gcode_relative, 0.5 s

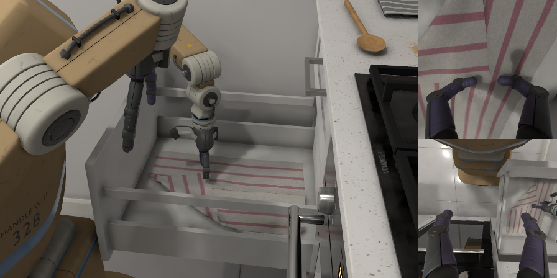R 327 44 834, -12 0 -99, 0 100 0, 126, tips 0 -74 146, 0 74 147. L 372 415 454, 0 0 -100, -26 97 0, 34, tips 0 25 130, 0 -25 131. Camera 543 -623 1245, -13 83 -55, 99 15 0

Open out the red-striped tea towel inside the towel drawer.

T1 G91 G1 X0.4 Y0.0 Z0.0
T2 G91 G1 X1.2 Y-0.6 Z-12.5 A0.0 B0.0 C0.0 S34.1
